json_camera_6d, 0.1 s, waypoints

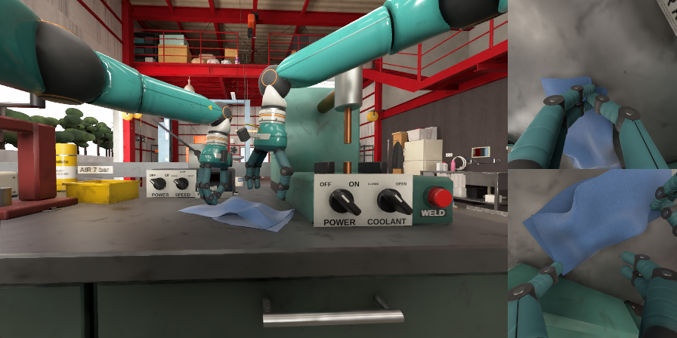R 29 44 404, -7 99 11, -57 -13 81, 84, tips 0 -51 145, 12 50 147, -12 50 147. L -111 82 464, -6 100 -6, 68 9 73, 0, tips 0 0 145, 12 -3 147, -12 -1 146. Camera 930, 0 -100 -2
{"right": {"position": [0.029, 0.044, 0.404], "rotation": [-0.816, 0.008, -0.579, -0.574, -0.134, 0.808], "gripper": 0.084, "thumb": [0.000, -0.051, 0.145], "index": [0.012, 0.050, 0.147], "middle": [-0.012, 0.050, 0.147]}, "left": {"position": [-0.111, 0.082, 0.464], "rotation": [-0.734, -0.004, 0.679, 0.676, 0.089, 0.732], "gripper": 0.000, "thumb": [0.000, 0.000, 0.145], "index": [0.012, -0.003, 0.147], "middle": [-0.012, -0.001, 0.146]}}

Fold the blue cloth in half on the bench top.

{"right": {"position": [0.031, 0.055, 0.408], "rotation": [-0.820, 0.010, -0.572, -0.567, -0.137, 0.812], "gripper": 0.084, "thumb": [0.000, -0.051, 0.145], "index": [0.012, 0.050, 0.147], "middle": [-0.012, 0.051, 0.146]}, "left": {"position": [-0.111, 0.084, 0.464], "rotation": [-0.735, -0.004, 0.679, 0.675, 0.090, 0.732], "gripper": 0.000, "thumb": [0.000, -0.013, 0.137], "index": [0.012, 0.008, 0.141], "middle": [-0.012, 0.009, 0.140]}}
